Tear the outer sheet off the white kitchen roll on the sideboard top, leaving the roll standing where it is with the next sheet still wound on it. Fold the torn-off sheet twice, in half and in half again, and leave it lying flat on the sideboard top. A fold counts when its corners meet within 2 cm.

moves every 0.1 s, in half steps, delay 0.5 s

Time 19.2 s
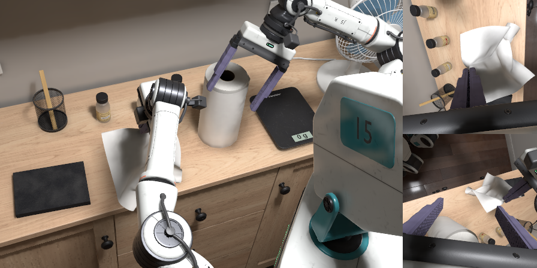C550 R531716458459586470409459507110e628688477 L481738450480589541533546418002e496689348

L518470455485500494500
L518474453485500494500
L520478455483500494500
L515486465485500494500
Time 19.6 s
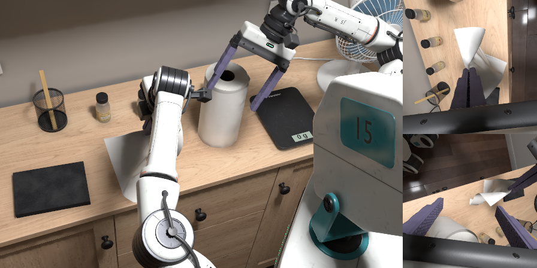C550 R531716458459586470409459507110e628688477 L484731442483592534534538414002e496685346

L510492476489500495500
L505496487
hold
hold
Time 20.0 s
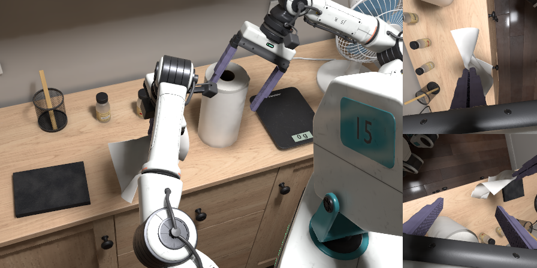C550 R531716458459586470409459507110e628688477 L489724431487597523536526410002e497679344

hold
hold
hold
hold
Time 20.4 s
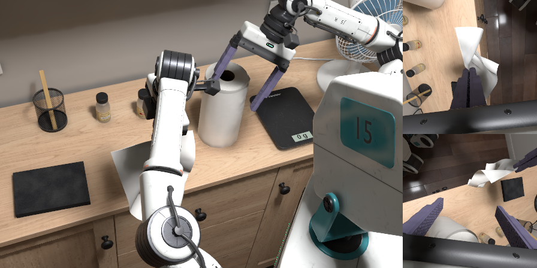C550 R531716458459586470409459507110e628688477 L490723428489598518536521409002e498678344

hold
hold
hold
hold
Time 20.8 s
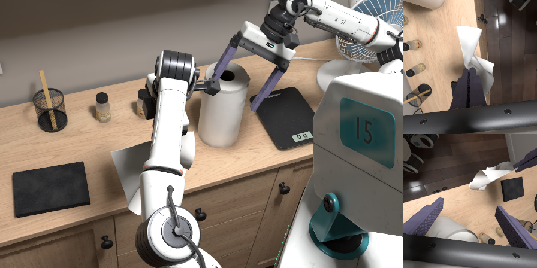C550 R531716458459586470409459507110e628688477 L490723428489598518536521409002e498678344

hold
hold
hold
hold
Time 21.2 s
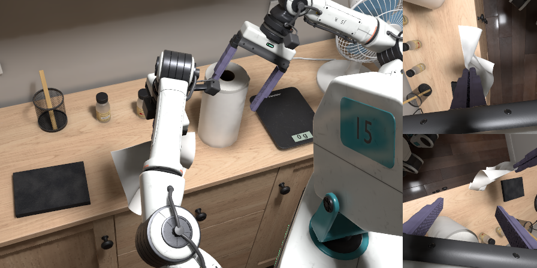C550 R531716458459586470409459507110e628688477 L490723428489598518536521409002e498678344

hold
hold
hold
hold
